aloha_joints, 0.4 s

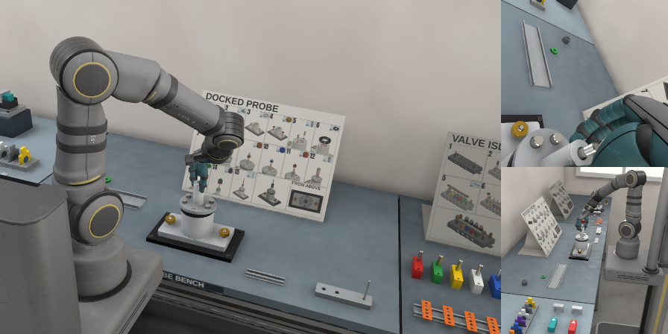R joints 24 -5 -19 130 42 59 -106, 338 -116 1010, -2 2 -100, 77 64 0, 18, tips 11 23 104, 20 53 106, 5 54 105. Torso joints 563. Base. Camera -560 -429 1592, 86 18 -48, 26 -96 9
[0.417, -0.084, -0.332, 2.263, 0.741, 1.032, -1.850, 0.23, 0.011, 0.023, 0.104, 0.020, 0.053, 0.106, 0.005, 0.054, 0.105, 0.563, 0.000, 0.000, 0.000]

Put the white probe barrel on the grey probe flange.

[0.416, -0.083, -0.332, 2.264, 0.741, 1.031, -1.851, 0.39, 0.012, 0.016, 0.105, 0.020, 0.062, 0.106, 0.005, 0.062, 0.105, 0.563, 0.000, 0.000, 0.000]
